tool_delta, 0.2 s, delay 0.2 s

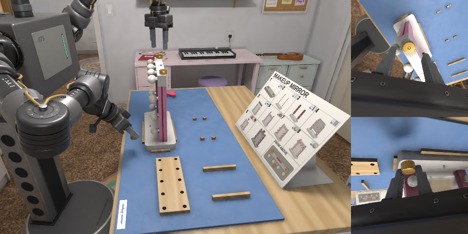R -155 491 762, 51 80 31, -52 0 86, 24. L -67 215 1016, 0 100 -1, 83 -1 -56, 50. Base. Camera 1386, 0 48 88, 100 0 0

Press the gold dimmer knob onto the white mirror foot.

R461576517495500495476 L501500500500500500500 B500500500
